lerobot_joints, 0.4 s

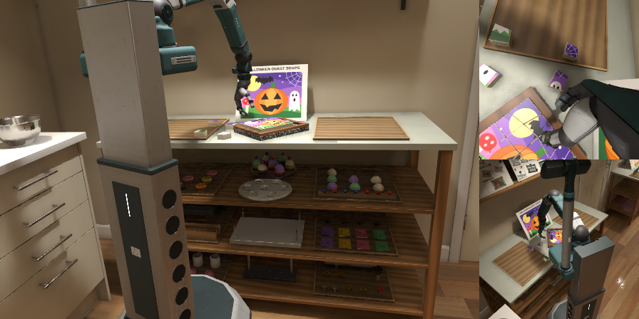R joints -4 64 84 34 -73, 567 7 96, -17 -59 -79, 16 77 -61, 53, tips 15 13 125, 21 81 125, 4 82 125. Torso joints 876. Base. Camera -831 -954 402, 77 56 -31, 57 -82 -6
{"j1.pos": -3.9, "j2.pos": 64.4, "j3.pos": 83.9, "j4.pos": 33.9, "j5.pos": -72.6, "grip.pos": 56, "thumb_x.pos": 15.3, "thumb_y.pos": 13.1, "thumb_z.pos": 124.5, "index_x.pos": 21.3, "index_y.pos": 81.2, "index_z.pos": 125.5, "middle_x.pos": 4.0, "middle_y.pos": 81.7, "middle_z.pos": 125.5, "t1.pos": 875.7, "forward.pos": 0.0, "left.pos": 0.0, "turn_left.pos": 0.0}

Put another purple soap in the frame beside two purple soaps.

{"j1.pos": -14.2, "j2.pos": 68.0, "j3.pos": 77.1, "j4.pos": 48.4, "j5.pos": -108.4, "grip.pos": 56, "thumb_x.pos": 15.3, "thumb_y.pos": 12.0, "thumb_z.pos": 124.5, "index_x.pos": 21.3, "index_y.pos": 81.0, "index_z.pos": 125.5, "middle_x.pos": 4.0, "middle_y.pos": 80.9, "middle_z.pos": 125.4, "t1.pos": 875.7, "forward.pos": 0.0, "left.pos": 0.0, "turn_left.pos": 0.0}
